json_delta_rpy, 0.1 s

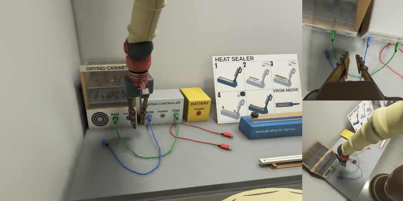R 606 163 83, 14 2 -99, 20 -98 0, 22. Base. Camera -5 203 461, 89 -13 -44, -14 -99 0

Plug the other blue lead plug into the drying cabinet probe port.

{"arm": {"position": {"x": -5.5, "y": 16.4, "z": -0.2}, "rotation": {"roll": 0.4, "pitch": 0.1, "yaw": 2.2}}}
